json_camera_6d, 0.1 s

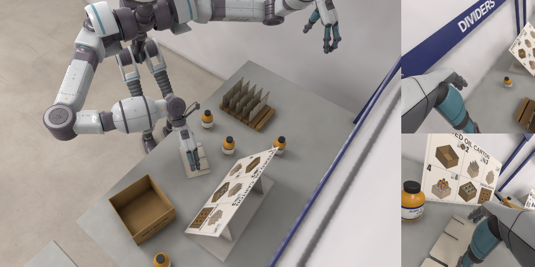R -44 97 1344, 5 59 81, 28 76 -58, 119, tips 21 -14 152, 34 130 153, 9 130 154. L 487 -396 1222, -1 57 82, -46 -73 51, 119, tips 21 13 152, 30 -130 154, 6 -130 154. Base. Camera 1213, 1 -57 -82
{"right": {"position": [-0.044, 0.097, 1.344], "rotation": [0.958, -0.258, 0.125, 0.282, 0.764, -0.580], "gripper": 0.119, "thumb": [0.021, -0.014, 0.152], "index": [0.034, 0.130, 0.153], "middle": [0.009, 0.130, 0.154]}, "left": {"position": [0.487, -0.396, 1.222], "rotation": [-0.889, 0.372, -0.267, -0.457, -0.731, 0.506], "gripper": 0.119, "thumb": [0.021, 0.013, 0.152], "index": [0.030, -0.130, 0.154], "middle": [0.006, -0.130, 0.154]}, "base": [0.000, 0.000, 0.000]}

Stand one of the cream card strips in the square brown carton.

{"right": {"position": [-0.043, 0.103, 1.351], "rotation": [0.959, -0.238, 0.154, 0.283, 0.768, -0.575], "gripper": 0.119, "thumb": [0.021, -0.013, 0.152], "index": [0.034, 0.130, 0.154], "middle": [0.009, 0.130, 0.154]}, "left": {"position": [0.487, -0.396, 1.222], "rotation": [-0.889, 0.372, -0.266, -0.457, -0.732, 0.506], "gripper": 0.119, "thumb": [0.021, 0.013, 0.152], "index": [0.030, -0.130, 0.154], "middle": [0.006, -0.130, 0.154]}, "base": [0.000, 0.000, 0.000]}
